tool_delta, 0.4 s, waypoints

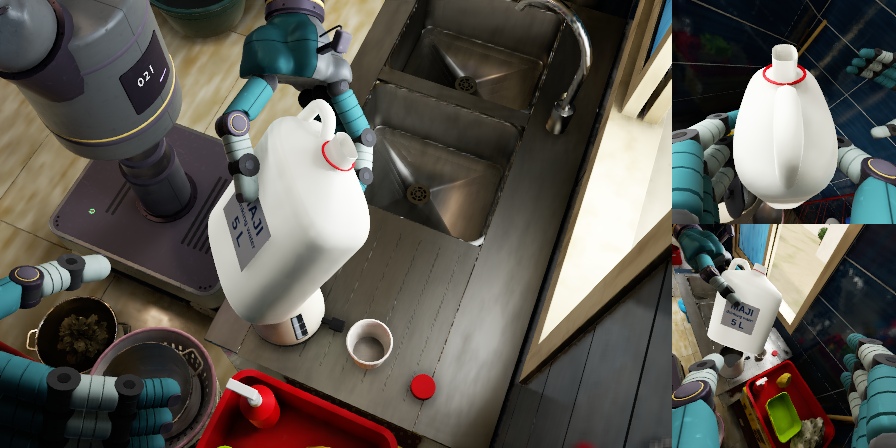R -253 658 187, 80 54 26, 49 -34 -80, 202, tips 0 -119 232, 37 116 235, 0 116 235, -37 116 235. L -78 773 430, -1 37 -93, -80 -56 -22, 112, tips 0 71 232, 37 -70 234, 0 -69 234, -37 -67 234. Camera 2148, -2 90 43, 100 3 0

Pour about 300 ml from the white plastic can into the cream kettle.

R500500500500500500500m500500500r500500500 L419549535491504478486t500475497i500514499m500515499r500518498
